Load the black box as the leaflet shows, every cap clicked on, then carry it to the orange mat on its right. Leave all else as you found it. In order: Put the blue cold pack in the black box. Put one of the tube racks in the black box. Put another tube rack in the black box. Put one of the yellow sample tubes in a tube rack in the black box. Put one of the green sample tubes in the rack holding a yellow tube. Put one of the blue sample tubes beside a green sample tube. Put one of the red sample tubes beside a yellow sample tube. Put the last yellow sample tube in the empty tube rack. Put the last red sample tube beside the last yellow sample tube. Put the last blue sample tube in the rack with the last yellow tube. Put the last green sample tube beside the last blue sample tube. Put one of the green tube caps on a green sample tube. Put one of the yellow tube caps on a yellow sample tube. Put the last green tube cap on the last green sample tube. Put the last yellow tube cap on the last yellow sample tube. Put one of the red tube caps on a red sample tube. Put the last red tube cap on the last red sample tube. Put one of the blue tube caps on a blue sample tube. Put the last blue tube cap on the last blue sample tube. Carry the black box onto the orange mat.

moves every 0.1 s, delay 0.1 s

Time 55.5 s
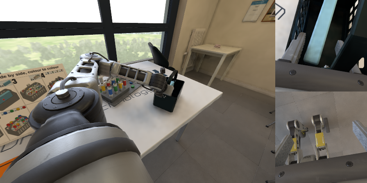C535 R591538225500600500552500415110e599515161 L542585364541568561583500445056e450534347 E558536

L500500500
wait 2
L502500499
L504500498
L504500498
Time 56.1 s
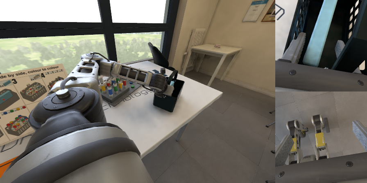C535 R591538225500600500552500415110e600515161 L543585364541568561583500445056e451535347 E558536

L504500497500500500496
L504500497
L504500498500500500493
L503500499
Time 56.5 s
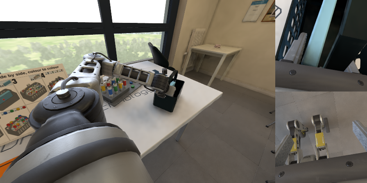C535 R591538225500600500552500415110e599515161 L544585363541568561583500444052e453535347 E558536

L503500498500500500494
hold
L502500499
L501500499500500500494
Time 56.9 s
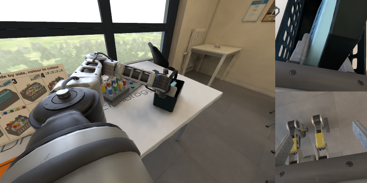C535 R591538225500600500552500415110e599515161 L545585363541568561583500445040e454535348 E558536

hold
hold
L500500500500500500494
hold
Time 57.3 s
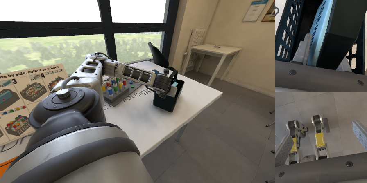C535 R591538225500600500552500415110e599515161 L546585362541568561583500445034e455535348 E558536

hold
L500500500500500500492
hold
hold
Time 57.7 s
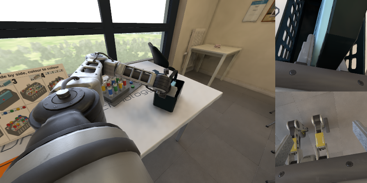C535 R591538225500600500552500415110e600515161 L546585362541568561583500445024e455535348 E558536

L500500500499500500490
L500500500499500500490
L500500500500500500490
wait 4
L500500501
L501499502
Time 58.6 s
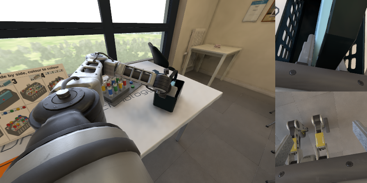C535 R591538225500600500552500415110e599515161 L546585362540568561583500445024e455535348 E558536

hold
L501499502
hold
hold
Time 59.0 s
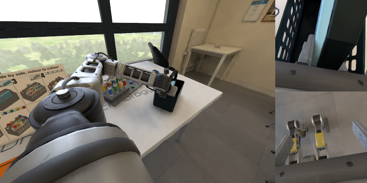C535 R591538225500600500552500415110e599515161 L546585363540568561583500445024e455535348 E558536

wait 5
L500499500500500500515
L500499500500500500512
hold
hold
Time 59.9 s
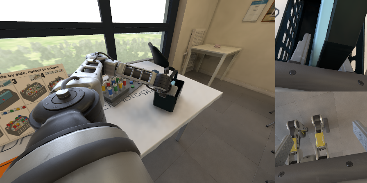C535 R591538225500600500552500415110e599515161 L546584363540568561583500445036e455535348 E558536

L500500500
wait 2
L496495495
L493490489
L489484484
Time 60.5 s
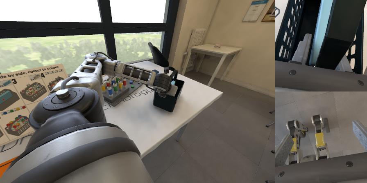C535 R591538225500600500552500415110e599515161 L545583362540568561583500445036e455534348 E558536

L488480482
L488476483
L491474484
L492474485
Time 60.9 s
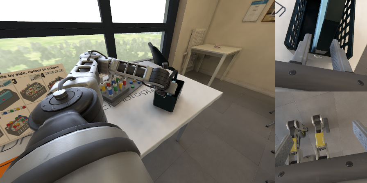C535 R591538225500600500552500415110e600515161 L540574354540568561583500445036e451533347 E558536

L492473486
L492471489
L493470491e498490499
L495475493
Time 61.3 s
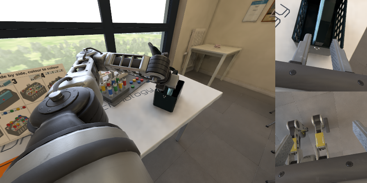C535 R591538225500600500552500415110e599515161 L537562349540568561583500445036e450531346 E558536

L497482496
L499491498
hold
L500500500
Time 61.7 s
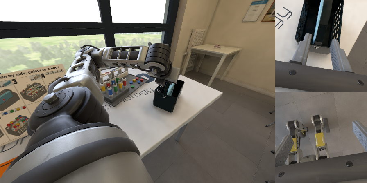C535 R591538225500600500552500415110e600516161 L536555347540568561583500445036e450528346 E558536

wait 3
L500501500
hold
L500501501
hold
hold
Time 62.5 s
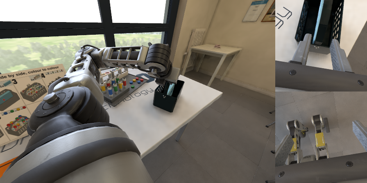C535 R591538225500600500552500415110e599516161 L536556347540568561583500445036e450528346 E558536

hold
L491496506500498500500
L481491514500495500500
L472486522500491500500
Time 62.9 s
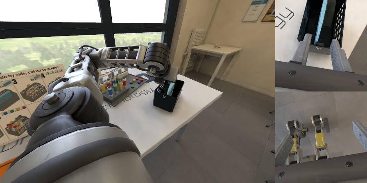C535 R591538225500600500552500415110e599516161 L533555349539568562585500447036e448529346 E558536

L467483528500489500500
L465483532500488500500
L464485532500488500500
L464487531500488500500
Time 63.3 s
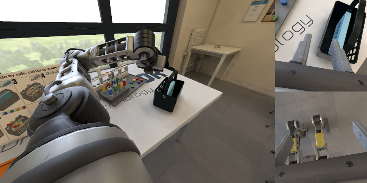C535 R591538225500600500552500415110e600516161 L521549360530568566591500459036e437531341 E558536

L464488530500488500500
L465490529501488500500e485509490
L465492529501488500516
L465495530500488500500
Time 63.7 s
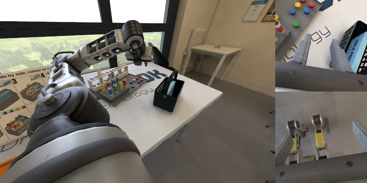C535 R591538225500600500552500415110e599515161 L504543374517568571597500477036e429533337 E558536

L465498530500487501500
Re501500500 L465500530501486501500e493505494
L464500530502484501500
L464500530502483500500
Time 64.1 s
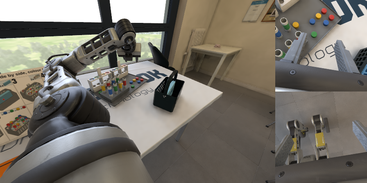C535 R591538225500600500552500415110e600516161 L489542388502568573600500497052e425536333 E558536

L464502529501483501500
L465501529502484501500
L466502528502484501500
L467503528502483501500
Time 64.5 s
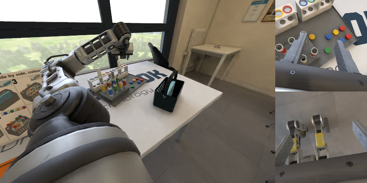C535 R591538225500600500552500415110e600516161 L474543400483566573598501521052e423537332 E558536

L469504528502483501500
L469506528502484500500e507500506
L467507528501484500500
L467508528501484501500
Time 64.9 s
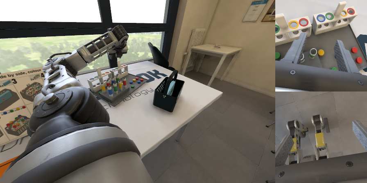C535 R591537225500600500552500415110e600515162 L460544412466565568590501545052e425535334 E558536

L467508527502483501500
L467509527502483501500
L468510527502484501500
L469513527502484501500
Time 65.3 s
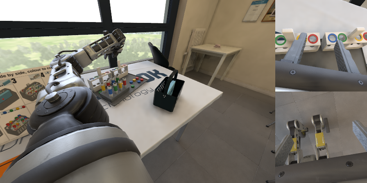C535 R591537225500600500552500415110e600515162 L445548424449563558576501565052e430533337 E558536

L470515526502484501500
L477513521501488500500
L485509514501492500500e517494508
L493505507501496500500
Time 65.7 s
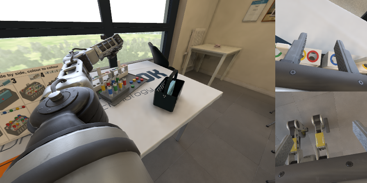C536 R591537225500600500552500415110e600516162 L434554434438562547561501579052e439532342 E558536

hold
hold
hold
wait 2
B504500500
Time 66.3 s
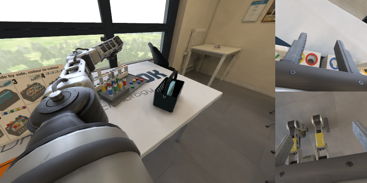C535 R591538225500600500552500415110e600516161 L433556435436562546559500581052e441532343 E558536

B516500500
B531500500
B545500500
B554500500
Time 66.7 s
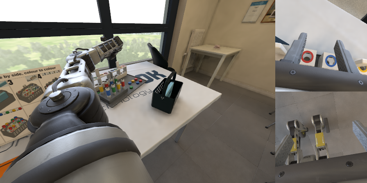C535 R591538225500600500552500415110e600516161 L433555435437562547559500581052e442532344 E558536

B557500500
B554500500
B546500500
B532500500
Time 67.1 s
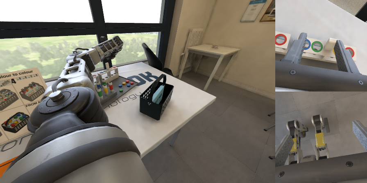C536 R591538225500600500552500415110e599516161 L433556435437562546559500581052e441532343 E558536

B516500500
hold
hold
hold
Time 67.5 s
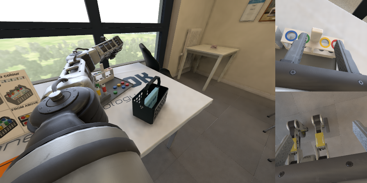C536 R591538225500600500552500415110e600516161 L433556435436562546559500581052e441532343 E558536

hold
hold
hold
L496508502500500500496
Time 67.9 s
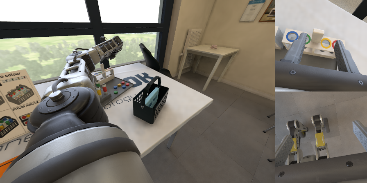C535 R591538225500600500552500415110e600516161 L433556435437562546559500581052e441532343 E558536

L492516504
L488522506
L487524508
L487523509
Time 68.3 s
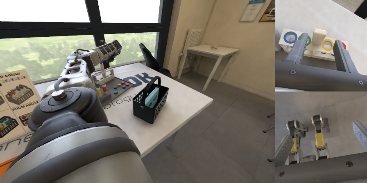C535 R591538225500600500552500415110e600516161 L429563437436562546559500581048e441532343 E558536

L487520509
L488517509
L489514508
L491509506
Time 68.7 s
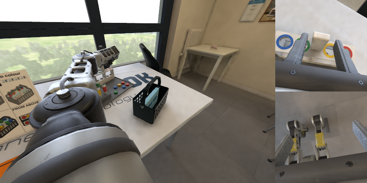C535 R591538225500600500552500415110e600516161 L424571441436562546559500581048e444534345 E558536

L494505504
hold
hold
hold
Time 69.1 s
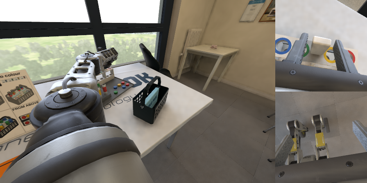C535 R591538225500600500552500415110e600516161 L422573443437562546559500581048e447535346 E558536

L500500500
L500500500500500500460
L500500500500500500460
L500500500500500500460
L500500500500500500490
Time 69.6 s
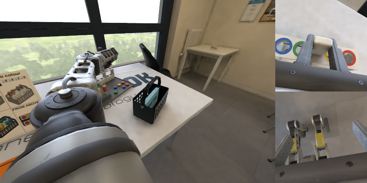C535 R591538225500600500552500415110e600516161 L422573443437562546559500581027e447535346 E558536

L500500500500500500490
L500500500500500500490
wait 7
L499500499
hold
hold
hold
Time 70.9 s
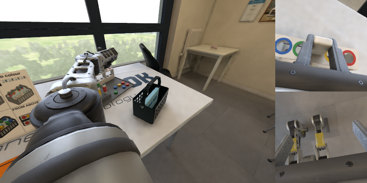C535 R591538225500600500552500415110e600516161 L422573442437562547559500581028e446535345 E558536

L500496500
L501490499
L502484499
L503481499
L503484499
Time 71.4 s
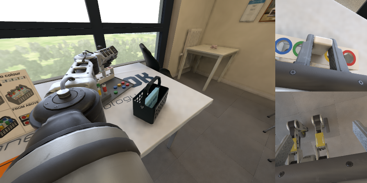C535 R591538225500600500552500415110e600516161 L422569442437562546559500581028e446534345 E558536

L501489499
L500494499
hold
hold
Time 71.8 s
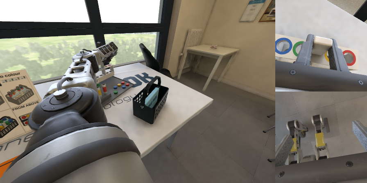C535 R591538225500600500552500415110e600516161 L423564442437562546559500581028e445533345 E558536

hold
L506489498500502500500
L512476494500503500500
L517463490500504500500
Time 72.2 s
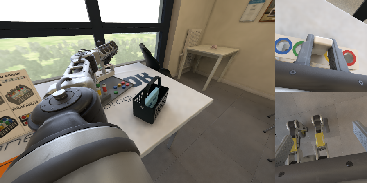C536 R591538225500600500552500415110e600516161 L424561441438562548561500580028e444532344 E558536

L521458488500505500500
L522464487501507500500
L520474487501509500500
L518484487500512500500
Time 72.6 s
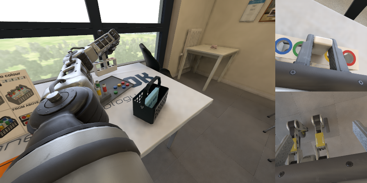C535 R591538225500600500552500415110e600516161 L433546436442562553567500574028e439531342 E558536

L518489488500515500500
L518492488500517500500
L518493487500518500500
L517493487500518500500
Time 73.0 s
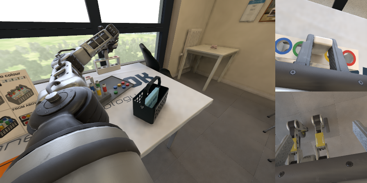C535 R591538225500600500552500415110e600516161 L441541430455562565582500557028e431533338 E558536

L517493488500517500500e486508488
L516494488500517500500
L516495488500517500500
L515496488500517500500
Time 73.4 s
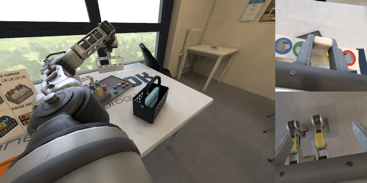C536 R591538225500600500552500415110e600516161 L448538425473561574594500534028e424535333 E558536

L516497488500518500500
L516497487500518500500e490508489
L515497487500517500500
L515498487500517500500
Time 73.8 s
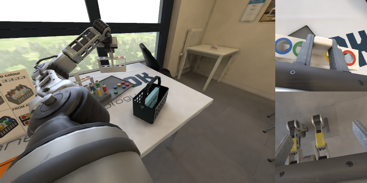C535 R591538225500600500552500415110e600516161 L454537419493561579600500509028e419538328 E558536

L514498487500517500500
L514497487500517500500
L515498488500517500500
L515499488500518500500e496508494
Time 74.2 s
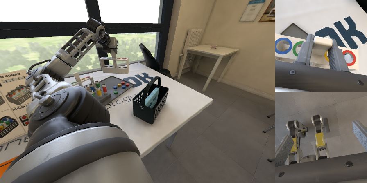C535 R591539225500600500552500415110e600516161 L460537414513561578599500483028e415541324 E558536

L514499487500518500500
L513499487500517500500
L512499488500517500500
L512499488500517500500
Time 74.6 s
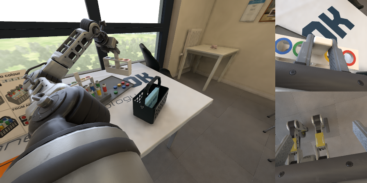C535 R591538225500600500552500415110e600516161 L466536408533561572591500459028e414543321 E558536

L512499487500517500500
L512499487500517500500
L511499487500518500500e502505501
L511499487500518500500
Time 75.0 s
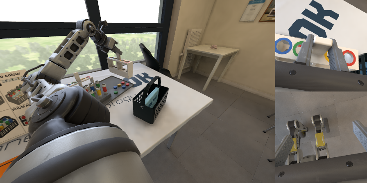C535 R591538225500600500552500415110e600516161 L472536403550561561577500437028e413544320 E558536

L511499487500517500500
L511499487500517500500
L511498487500517500500
L512498487500517500500
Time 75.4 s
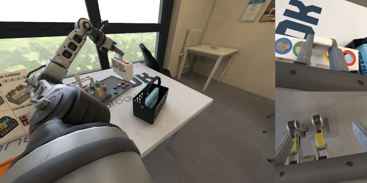C535 R591539225500600500552500415110e600516161 L476535397564561546558500419028e414546321 E558536

L512499486500517500500
L512500485500518500500e506501507
L511500485500517500500
L512499486500517500500
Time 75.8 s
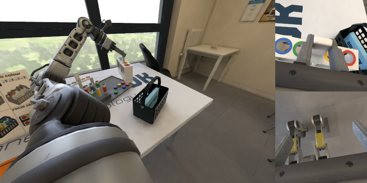C535 R591538225500600500552500415110e600516161 L481535391574561528536500407028e416545323 E558536

L513500485500517500500
L513500485500517500500
L514500484500517500500
L514500484500518500500
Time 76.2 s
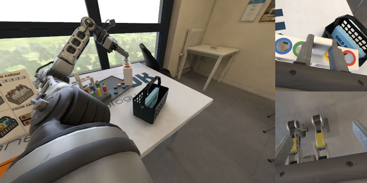C535 R591538225500600500552500415110e600516161 L487535385578561509511500401028e418544326 E558536

L514499483500518500500
L515500483500517500500
L516501482500517500500
L516501481500517500500
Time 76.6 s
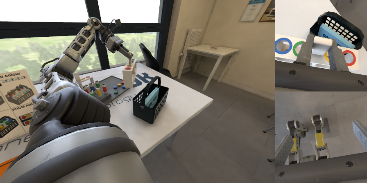C535 R591538225500600500552500415110e600516161 L493535377578561488485500401028e421541330 E558536

L516501480500517500500
L517501479500517500500
L520500478500517500500
L524499475500516501500
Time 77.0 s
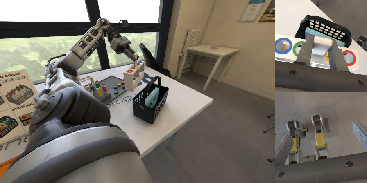C535 R591538225500600500552500415110e600516161 L500536369573561469461500408028e425538333 E558536

L526498474500513501500
L524499478500509500500
L519500485500506500500
L511500492
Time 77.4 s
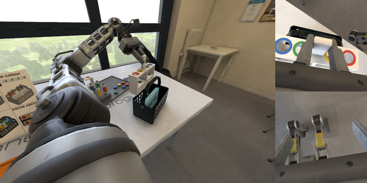C535 R591538225500600500552500415110e600516161 L510536359566562457445500416028e429535336 E558536

hold
hold
hold
L502503500
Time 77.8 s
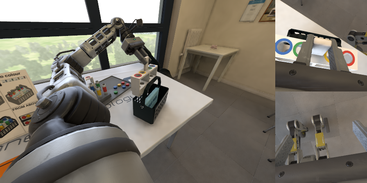C535 R591538225500600500552500415110e600516161 L512536357565562456444500417028e430534337 E558536

L505506498
L507508498
L506509498500499499500
L504511499
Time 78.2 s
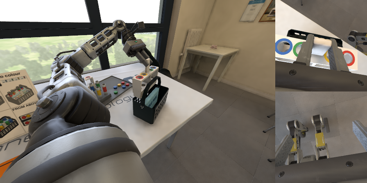C535 R591538225500600500552500415110e600516161 L514538357565562456444500417028e430535337 E558536

L501511500
L500511501e499505498
L500511501
L500510501
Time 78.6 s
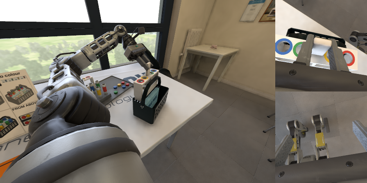C535 R591538225500600500552500415110e600516161 L515543357566561457445500417028e429535336 E558536

L499510500
L499508500
L500505500
hold
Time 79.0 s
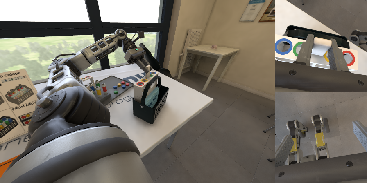C535 R591538225500600500552500415110e600516161 L515546357566561457445500417028e428536335 E558536

L500500500
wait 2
L500504500
L499510499
L499517499500500501500
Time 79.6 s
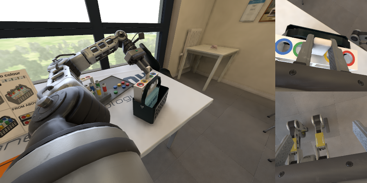C535 R591538225500600500552500415110e600516161 L515548357566562457445500417028e427536335 E558536

L499522499
L500526500
L499527501
L500526501
